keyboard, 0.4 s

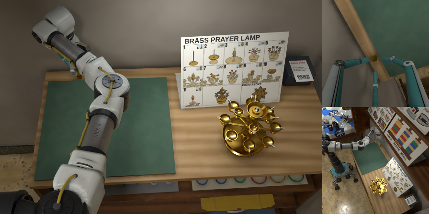R -323 1091 920, -2 99 14, -80 7 -60, 46, tips 0 -30 199, 25 15 200, -25 15 200. Base. Camera 1183, 2 83 55, 100 -3 0

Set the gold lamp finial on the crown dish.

> d5 f1 B 0 -2 0.0
